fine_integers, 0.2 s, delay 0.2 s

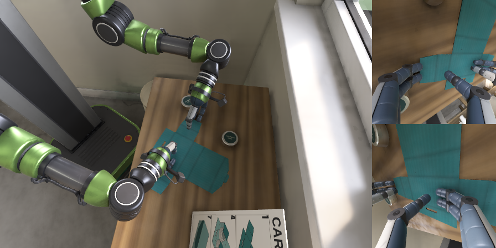R 572 76 761, -6 52 -85, 10 -85 -52, 10, tips 0 -15 145, 12 12 146, -12 12 146. L 557 222 770, 4 -40 -91, 11 -91 40, 42, tips 0 29 145, 12 -30 147, -12 -30 146. Base. Camera 734 -75 1380, -27 39 -88, 82 58 0
57163,7577,76135,-25908,-1592,430,1006,0,-1526,14538,1152,1190,14566,-1151,1192,14565,55744,22154,77006,27212,1625,276,4240,0,2919,14508,1151,-3039,14702,-1152,-3024,14635,0,0,0

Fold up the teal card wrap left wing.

57138,7593,75687,-25907,-1583,434,1804,0,-1553,14547,1152,1945,14871,-1151,1953,14881,55997,21533,78191,27176,1610,279,2825,0,2926,14504,1151,-2547,14634,-1152,-2531,14580,-2,2,-1
